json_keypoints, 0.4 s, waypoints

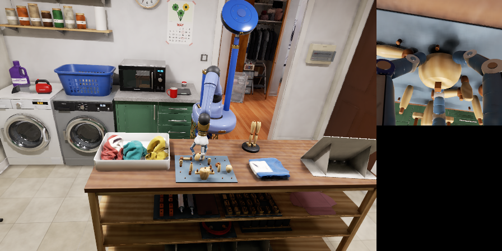R 524 -200 40, 14 -6 -99, 45 89 1, 46, tips 0 -30 146, 28 15 146, -27 15 147. Base. Camera 1718 -512 860, -88 17 -44, 15 99 7
{"arm": {"points": [506.8, -192.4, 158.7, 509.4, -229.6, 40.0, 538.8, -170.7, 40.4], "thumb": [0.0, -30.3, 146.2], "index": [27.6, 14.8, 146.4], "middle": [-27.1, 15.4, 146.7]}, "base": [0.0, 0.0, 0.000]}

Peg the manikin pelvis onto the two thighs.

{"arm": {"points": [505.9, -192.2, 191.3, 511.8, -222.7, 72.6, 534.6, -177.0, 73.0], "thumb": [0.0, -23.9, 144.3], "index": [17.8, 10.8, 143.1], "middle": [-16.3, 9.7, 143.5]}, "base": [0.2, 0.0, 0.000]}
